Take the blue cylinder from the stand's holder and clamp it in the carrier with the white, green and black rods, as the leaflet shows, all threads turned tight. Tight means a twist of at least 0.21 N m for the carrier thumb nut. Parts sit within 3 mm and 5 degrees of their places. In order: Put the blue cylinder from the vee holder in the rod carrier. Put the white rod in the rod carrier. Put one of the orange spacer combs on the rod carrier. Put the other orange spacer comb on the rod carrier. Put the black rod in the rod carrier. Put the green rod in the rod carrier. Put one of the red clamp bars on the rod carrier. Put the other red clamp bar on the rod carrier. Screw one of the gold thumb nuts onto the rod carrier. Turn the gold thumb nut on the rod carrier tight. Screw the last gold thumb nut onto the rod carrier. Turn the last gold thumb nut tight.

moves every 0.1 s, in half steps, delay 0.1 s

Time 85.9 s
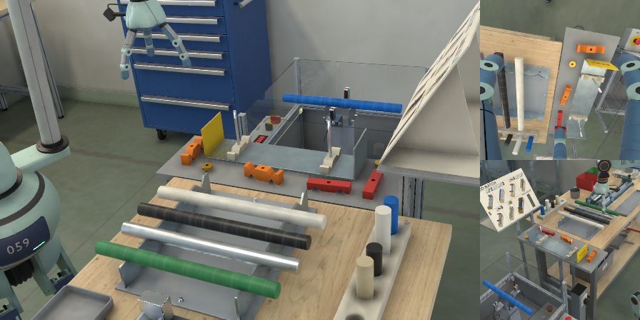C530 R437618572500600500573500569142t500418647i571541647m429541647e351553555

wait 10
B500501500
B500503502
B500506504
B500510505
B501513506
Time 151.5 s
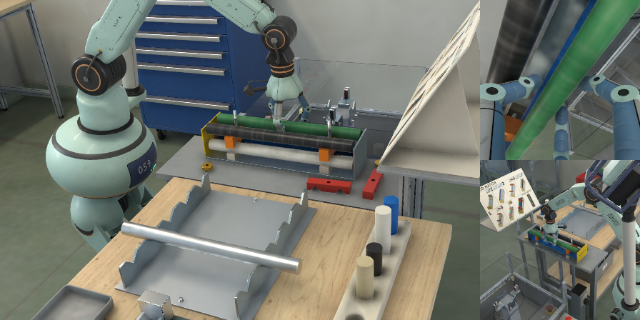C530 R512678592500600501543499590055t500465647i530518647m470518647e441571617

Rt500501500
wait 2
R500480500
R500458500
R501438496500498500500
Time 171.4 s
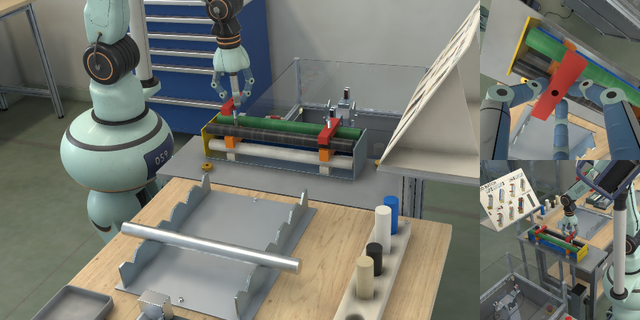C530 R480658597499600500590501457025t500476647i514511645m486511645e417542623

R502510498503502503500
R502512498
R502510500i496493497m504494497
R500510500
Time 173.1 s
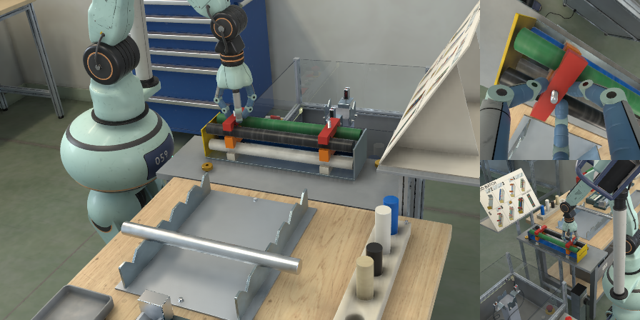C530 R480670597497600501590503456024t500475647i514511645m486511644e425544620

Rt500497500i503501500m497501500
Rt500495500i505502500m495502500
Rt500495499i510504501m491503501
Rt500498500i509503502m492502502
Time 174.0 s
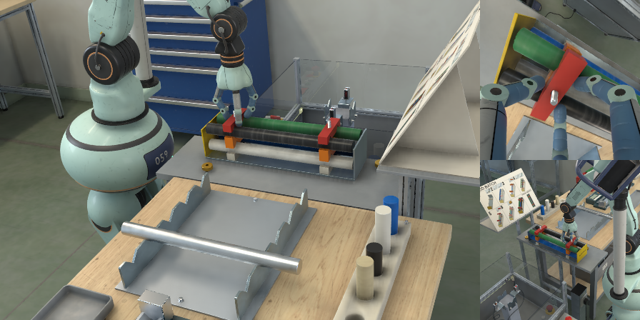C530 R480670597497600500590503456042t500470647i524515646m475515646e426544620

Ri503500501
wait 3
R500502502
Ri503501501
hold
Ri504501501
hold
R500490500i505501501
R500470500
R498452498500496500500i501500500
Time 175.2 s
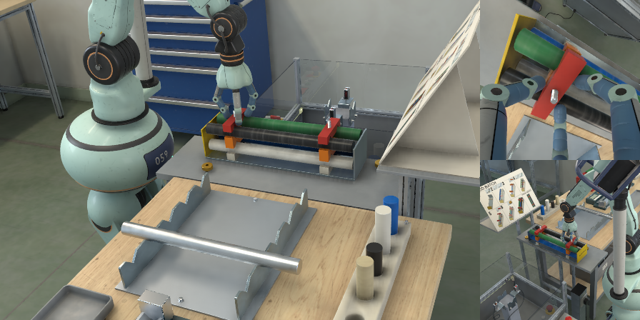C530 R480668597497600501590503456044t500470647i527515647m475515646e425544620

R492446493500486500500i498500500
R485452487502472500500t500499500i498500499m499500500
R474464481502454500500
R464478477500438500500
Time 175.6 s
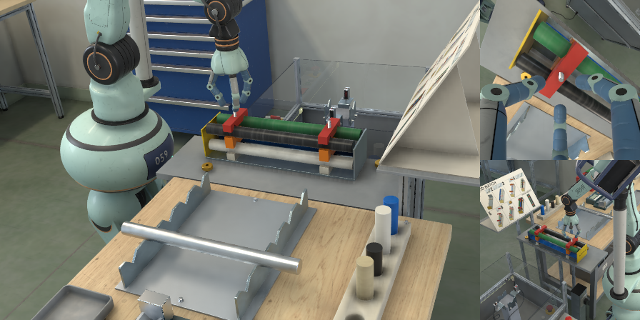C530 R477658595498600501596502471044t500470647i527515647m475515646e417542623

R462488473500430500500
R459492470502426500500
R459498470502424500500
R459508470500424500500
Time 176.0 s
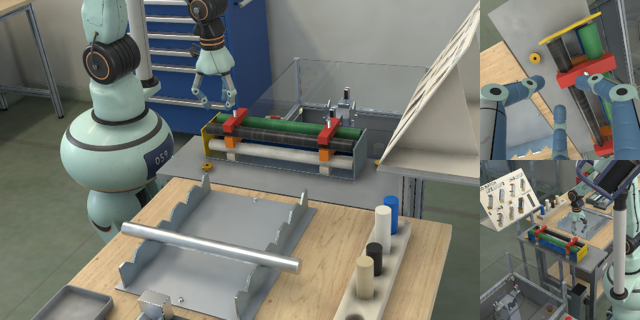C530 R469655589499600501597501523044t500470647i526515646m474515646e411540625

R457518470500424498500
R459534472500426498500
R464556473498432500500
R471578478498446500500
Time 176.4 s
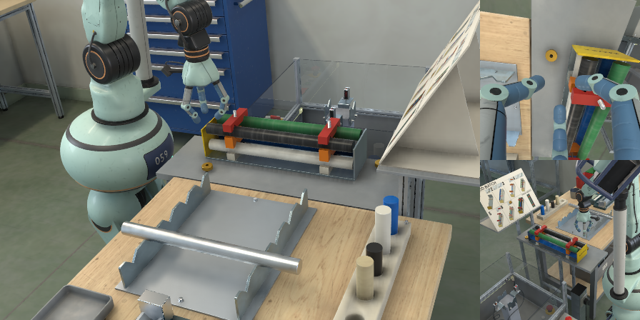C530 R460661583500600501571499571044t500470647i526515646m474515646e409540624

R481592486498464500500
R490586492498480500500
R498564498
R498536500
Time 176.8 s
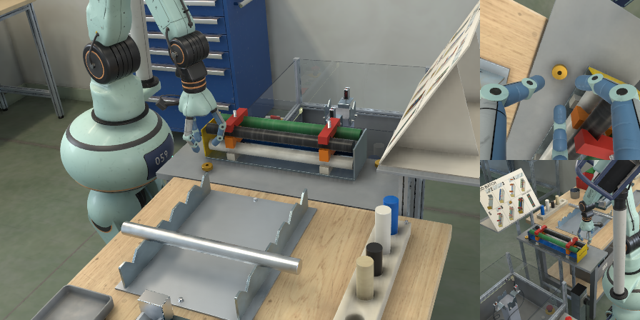C530 R456679580499600501552500585045t500470647i526515646m474515646e420544614

R498516502
hold
hold
hold
hold
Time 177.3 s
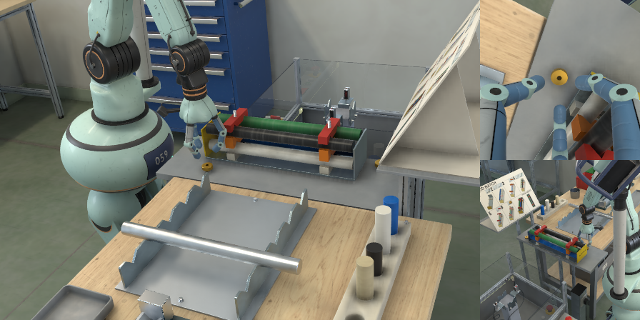C530 R456682580499600500552500585045t500470647i526515646m474515646e423545612

R502524498
R503548497
R502556500
R500550500
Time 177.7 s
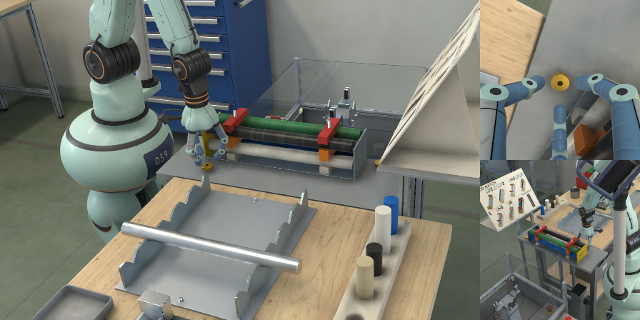C530 R457689580499600500552500585045t500470647i526515646m474515646e427548608

R500530500
R500510500500500498500
hold
Rt500506500i495497500m504498500
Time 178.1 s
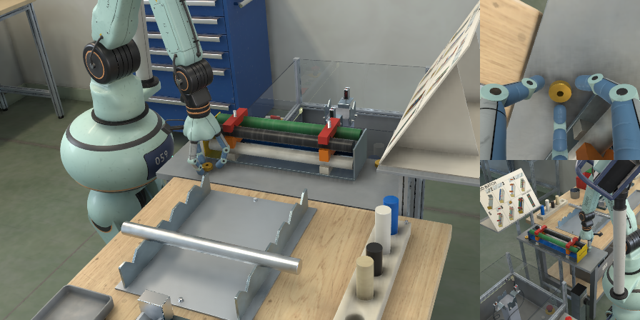C530 R457694580500600501552500585045t500470647i526515646m474515646e432551603

Rt500512500i490494500m510495500
Rt500512500m510495500
Rt500505500i491495500m509495500
Ri500501500m501499500
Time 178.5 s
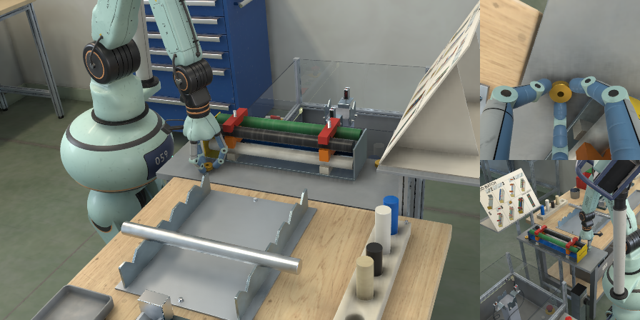C530 R457694580500600500552500585027t500480647i519511647m482511647e432551603

Rt500504498i496498498m503498498
Rt500508496i492495495m507496495
Rt500510495i488493494m511494494
Rt500509496
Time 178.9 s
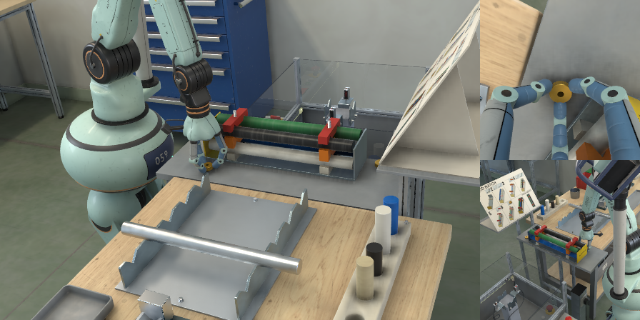C530 R457694580500600500552500585025t500481646i518511646m482510646e432551603

hold
Rt500508497
hold
hold
R500478500
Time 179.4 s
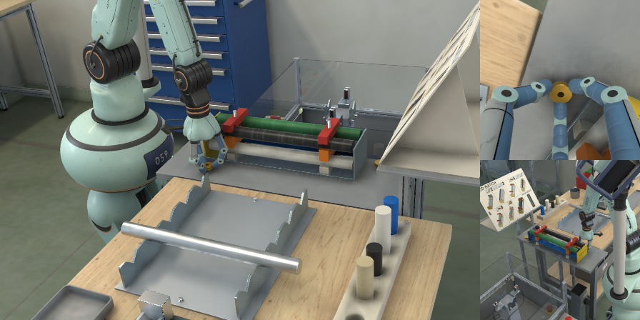C530 R457694580500600500552500585024t500481646i518511646m483511646e432551603

R500456500
R500436500
R500422502500498500500
R505404505500488500500
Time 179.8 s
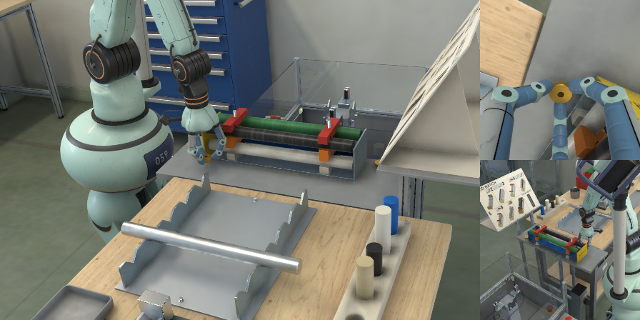C530 R457683580500600500552500585024t500481646i518511646m483511646e423545612

R512394510500476502500
R522402518500458502500
R530418524502444502500
R534446527502432502500
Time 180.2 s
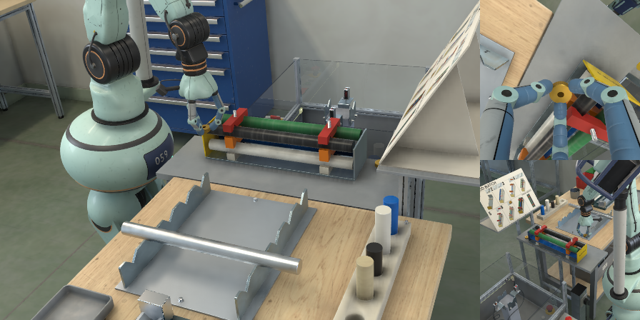C530 R459665582500600500536500593024t500481646i518511646m483510646e412541622

R539468529500426500500
R539486531500424500500
R540494533502424500500
R540500533502424500500
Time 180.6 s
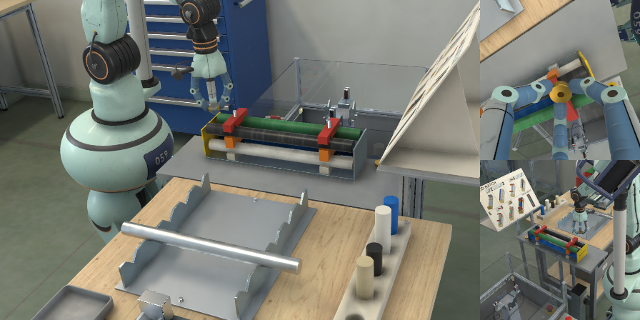C530 R467656588499600500484500599024t500481646i518511646m483510646e409540625

R539504531502426500500
R534506527502432500500
R532508524500440500500
R522512518500456500500
